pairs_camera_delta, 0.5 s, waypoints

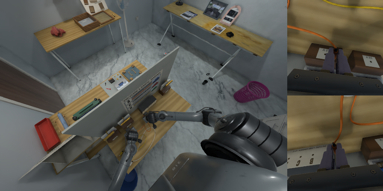R 17 200 897, -23 18 96, -73 61 -29, 11. L -124 315 846, -23 18 96, -73 62 -29, 11. Base. Camera 979, 0 -43 -90

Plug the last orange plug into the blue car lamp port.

R: position x=+24 y=-19 z=+34 rotation rx=+0.5 ry=+0.0 rz=-0.1 grip=-11 | L: position x=+17 y=-10 z=+29 rotation rx=+0.0 ry=-0.5 rz=+0.2 grip=-11 | base forward=+0 left=+0 turn_left=+0.0
